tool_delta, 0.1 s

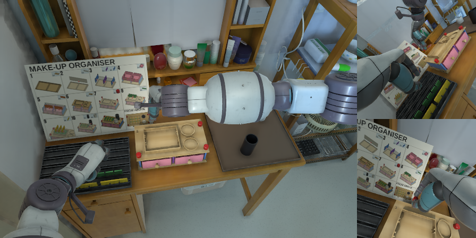R -73 715 567, -24 97 1, -9 -3 100, 4, tips 21 40 153, 24 73 155, 9 55 79. L -224 713 366, -4 91 41, -34 38 -86, 20, tips 21 -38 153, 29 -78 155, 5 -78 154. Base. Camera 1605, 3 79 61, 100 -4 0

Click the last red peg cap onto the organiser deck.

R534477516504502486496t501509498i501491497m500500501 L500500500500500500501t500501500i500499500m500500500 B500500500
